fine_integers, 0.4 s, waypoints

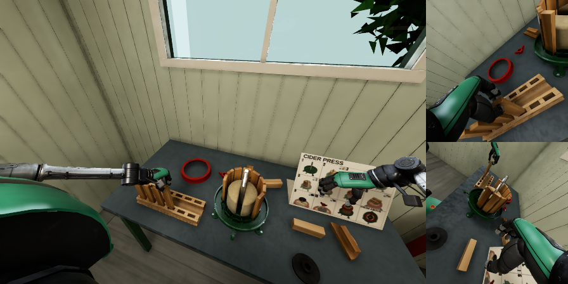R 563 -265 271, 0 0 -100, 13 99 0, 65, tips 15 6 124, 21 87 126, 4 87 126, -13 87 122, -27 89 109. L 380 405 209, 0 1 -100, -100 -5 0, 9, tips 15 -34 124, 24 -58 125, 5 -57 126, -10 -40 59, -21 -39 54. Base. Camera 82 35 770, 75 32 -58, 39 -92 0
56325,-26538,27146,2007,31324,-16,6549,1516,640,12448,2073,8686,12573,409,8692,12584,-1288,8682,12157,-2737,8884,10933,37967,40499,20920,-22707,21622,16,854,1532,-3408,12430,2379,-5801,12523,537,-5723,12572,-995,-4016,5940,-2085,-3926,5390,0,0,0

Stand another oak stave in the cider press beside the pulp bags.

56322,-26546,27147,2007,31322,-14,6476,1493,632,12452,2070,8688,12574,412,8708,12586,-1285,8763,12155,-2737,8847,10935,38207,39248,26025,-22229,22106,29,0,1717,-5584,11547,2150,-4809,12195,512,-4621,12061,-991,-4167,5659,-2095,-4046,5121,-1,-2,-1
